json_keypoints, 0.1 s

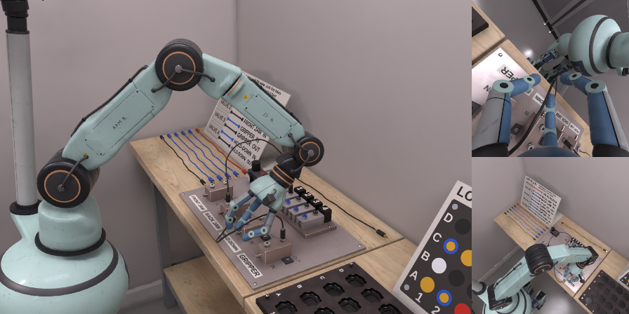R 273 -257 105, -64 19 -74, -11 94 33, 37, tips 0 -27 147, 23 13 147, -23 13 147. Camera -279 -1015 755, 53 73 -44, 81 -59 -2
{"arm": {"points": [350.6, -279.8, 193.6, 276.3, -283.7, 95.3, 270.2, -230.3, 114.3], "thumb": [0.0, -26.5, 146.9], "index": [22.8, 13.4, 146.8], "middle": [-23.1, 13.1, 147.1]}}

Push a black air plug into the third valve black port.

{"arm": {"points": [351.2, -279.1, 193.7, 276.2, -276.4, 97.6, 271.6, -236.2, 111.9], "thumb": [0.0, -13.5, 146.9], "index": [11.8, 7.4, 146.8], "middle": [-11.1, 7.1, 147.1]}}
